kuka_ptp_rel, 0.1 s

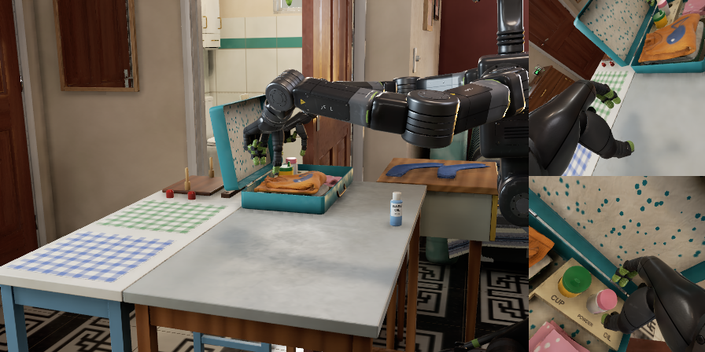R joints 84 32 -79 74 59 -62 37, 662 -166 112, 0 0 -100, 99 15 0, 56, tips 15 11 124, 24 82 125, 6 83 126, -10 40 66, -21 39 59. L joints 82 67 -68 81 107 -63 -35, 553 376 183, 8 -8 -99, -72 68 -11, 67, tips 15 -6 124, 23 -88 126, 6 -88 125, -10 -40 66, -21 -39 59. Torso joints 248. Base. Camera 93 1668 460, 33 -92 -22, -94 -34 -2

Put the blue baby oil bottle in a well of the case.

R: PTP_REL {A1 0.09, A2 -0.01, A3 0.08, A4 -0.11, A5 0.11, A6 -0.08, A7 -0.17}
R: GRIP(56.5)
L: GRIP(66.7)
